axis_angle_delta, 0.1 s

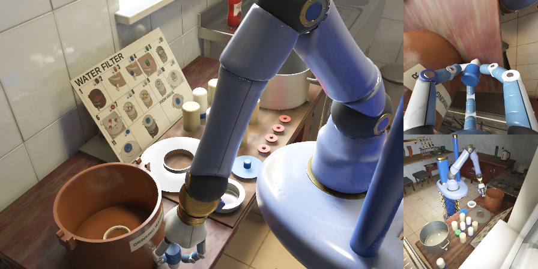R 252 348 83, 28 12 -95, -79 59 -16, 41, tips 0 -29 147, 24 14 147, -24 14 147. Base. Camera -144 671 805, 54 -57 -62, -73 -68 -1

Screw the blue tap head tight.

position: 0.0 -0.1 0.0; rotation: 0.04 0.04 1.00 8.0; thumb: 0.0 0.0 0.0; index: 0.0 -0.1 0.0; middle: 0.0 0.0 0.0
base: 0.0 0.0 0.0
